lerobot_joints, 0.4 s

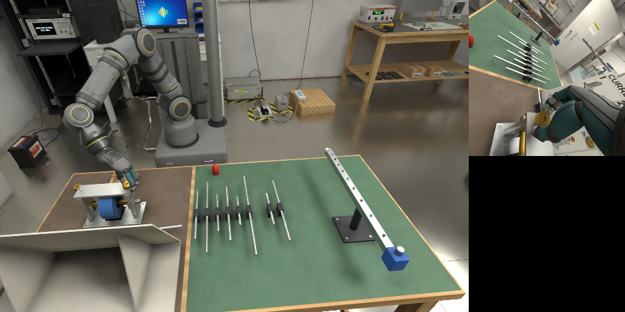R joints 60 15 32 105 33 60 -97, 443 -108 132, 0 0 -100, 63 78 0, 32, tips 13 17 104, 17 62 105, 4 62 105. Torso joints 487. Base. Camera 1022 159 637, -80 5 -60, 9 100 -2
{"j1.pos": 60.0, "j2.pos": 14.9, "j3.pos": 32.4, "j4.pos": 105.0, "j5.pos": 33.4, "j6.pos": 59.8, "j7.pos": -96.6, "grip.pos": 40, "thumb_x.pos": 12.8, "thumb_y.pos": 17.0, "thumb_z.pos": 104.4, "index_x.pos": 17.5, "index_y.pos": 61.7, "index_z.pos": 105.0, "middle_x.pos": 3.6, "middle_y.pos": 61.7, "middle_z.pos": 105.1, "t1.pos": 486.7, "forward.pos": 0.0, "left.pos": 0.0, "turn_left.pos": 0.0}

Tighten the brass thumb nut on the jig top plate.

{"j1.pos": 58.7, "j2.pos": 27.1, "j3.pos": 36.7, "j4.pos": 90.9, "j5.pos": 20.7, "j6.pos": 76.7, "j7.pos": -109.7, "grip.pos": 27, "thumb_x.pos": 12.9, "thumb_y.pos": 18.8, "thumb_z.pos": 104.5, "index_x.pos": 17.5, "index_y.pos": 55.0, "index_z.pos": 105.0, "middle_x.pos": 3.8, "middle_y.pos": 54.7, "middle_z.pos": 105.1, "t1.pos": 487.4, "forward.pos": -0.1, "left.pos": -0.1, "turn_left.pos": 0.0}
